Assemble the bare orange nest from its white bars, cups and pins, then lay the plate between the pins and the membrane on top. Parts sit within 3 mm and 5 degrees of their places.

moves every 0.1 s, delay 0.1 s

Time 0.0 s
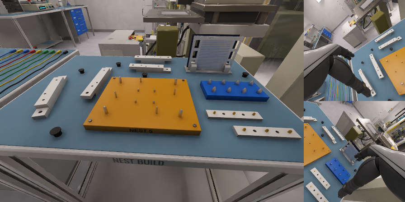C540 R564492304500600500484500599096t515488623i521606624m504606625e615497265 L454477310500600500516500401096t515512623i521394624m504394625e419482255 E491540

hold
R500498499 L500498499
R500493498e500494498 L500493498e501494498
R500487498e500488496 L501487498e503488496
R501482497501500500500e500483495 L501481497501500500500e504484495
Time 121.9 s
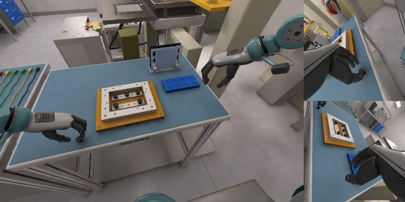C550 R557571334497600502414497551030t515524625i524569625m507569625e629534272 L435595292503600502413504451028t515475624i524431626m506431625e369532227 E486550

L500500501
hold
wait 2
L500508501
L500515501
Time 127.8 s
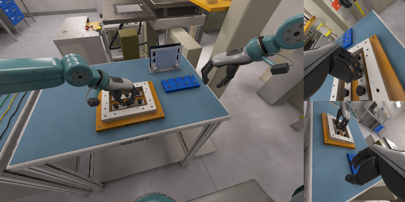C550 R557571334497600502414496551030t515524625i524569625m507569625e629534272 L476594329503600502417504444015t515470624i524440626m506439625e400528273 E486550

L501505500
L501504500501500500500
hold
hold
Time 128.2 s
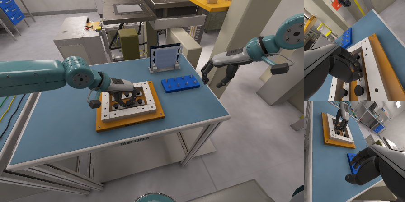C550 R557571334497600502414496551030t515524625i524569625m507569625e629534272 L477595329503600503417504444015t515470624i524441626m506439625e400528273 E486550

hold
hold
hold
R487504510500495500500t500504499i500496500m500496500 L500499500t500497499i500502499m500501500
R473510521500489500500t500506499i500499500m500498500e480505537 L499498500t500499500i500501500m500501500
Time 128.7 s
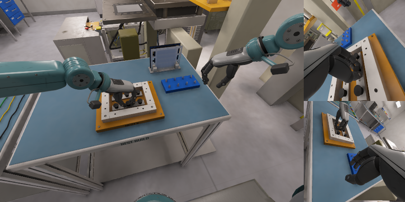C550 R556572335497600502414496550029t515524625i524568625m507569625e628534274 L477595329503600503417504444014t516469624i524441626m506439625e400528273 E486550

R458517531499484499500t500503500i500499500m500498500 L499499501t500501500i500499500m500499500
R449521536500483499500t500502500i500499500m500499500 Lt500502500i500498500m500498500
R446526536500483499500t500503499i500497499m500497499 Lt500502500i500498500m500497500
R449528534500483500500t500501500i499500500m500499500 L499498500t500503500i500497500m500497500
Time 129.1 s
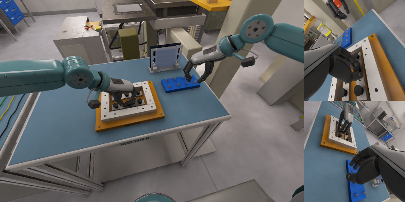C550 R538579348498600500404498529022t515529624i524566625m507566625e611539296 L477595329503600503417504444018t515471624i524439626m506437626e400528273 E486550

R461529527501486500500t500499500i500500501 L499495500t500505500i499491500m500494500
R475527518501490500500i500500501 L498491500t500503500
R489517509501495500500 L490482495500497500500i500495500
R497506503 L477475489500494500500i500499499e481481482
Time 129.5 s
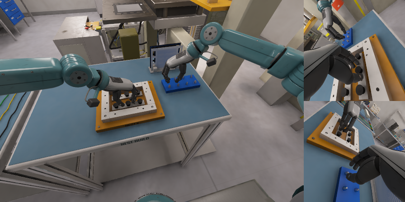C550 R523590358498600499401498511021t515529624i524565626m507565625e596544306 L476592329503600503418505443029t515475624i523431626m506432626e398526271 E486550

L461476483500492500500e470482470
L449481478499492500500e463490460
L443485476499492500500e462494453
L441487475499492500500
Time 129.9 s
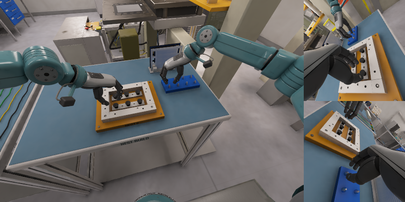C550 R523591358498600500401498511022t515528624i524565626m507565625e596545306 L461583322503600504424505435029t515475624i523431625m506431626e387521260 E486550

L441489475499491500500
L441490475499491500500
R500500500 L441489474499492501500
L441489473499492501500
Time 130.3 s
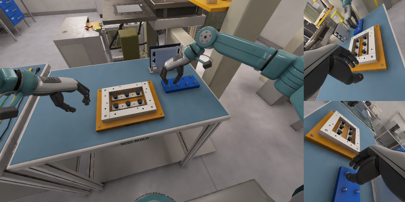C550 R523591358498600500401498511022t515528624i524565626m507565625e596545306 L432578310503600504434505425029t515475624i523431625m506431626e371524231 E486550

L442490473499492500500
L444492475499491500500
L453494479499491501500
L466495484499493501500
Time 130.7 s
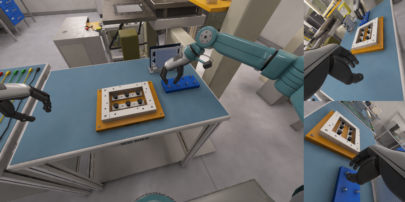C550 R523591358498600500401498511022t515528624i524565626m507565625e596545306 L409574299503600504444505417029t515475624i523431625m506431626e368529210 E486550

L482497491499496500500
L493499498
hold
hold
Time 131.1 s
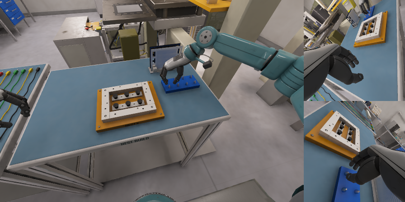C550 R523591358498600500401498511022t515528624i524565626m507565625e596545306 L402573296502600503449504414029t515475624i523431625m506431626e368530206 E486550

R500509501
R500517501
R500519501
R500514501
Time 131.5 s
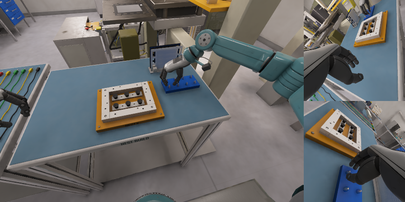C550 R523595359498600500401498511022t515528624i524565626m507565625e596546306 L402573296502600503449504414029t515475624i523431625m506431626e368530206 E486550

R500508500
hold
hold
Rt500504500i500494500m500495500
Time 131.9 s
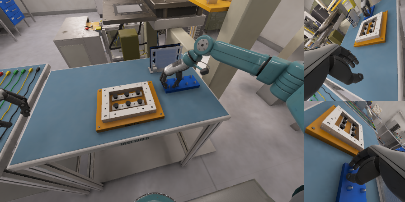C550 R523599359498600500401498511022t515528624i524565626m507565625e595548306 L402573296502600503448504414029t515475624i523431625m506431626e368530206 E486550

hold
Ri500493500m500495500
Rt500504500i500493499m500495500
Rt500504500i500493499m500495500 L500500500
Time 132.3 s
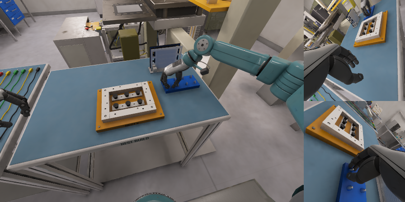C550 R523599359498600500401498511012t515531624i524557626m507559625e595548306 L402573296502600503448504414029t515475624i523431625m506431626e368530206 E486550

Rt500504500i500494500m500495500
Rt500505500i499500500m500499500
Rt500505500i499501500
Rt500503499i499497499m500497499
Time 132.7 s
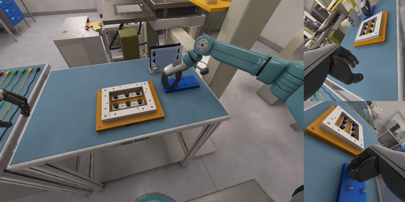C550 R523599359498600500401498511006t515535625i524555626m507557626e595548306 L402573296502600503448504414029t515475624i523431625m506431626e368530206 E486550

Rt501505498i499493498m499494498
Rt501506498i499492498
Rt501507498
Rm500496498
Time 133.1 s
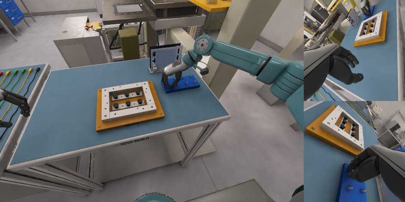C550 R523599359498600500401498511004t515535624i524552626m506554626e595548306 L402573296502600503448504414029t515475624i523431625m506431626e368530206 E486550

R500501500t501508498
R500500500
R500497500
R500494500
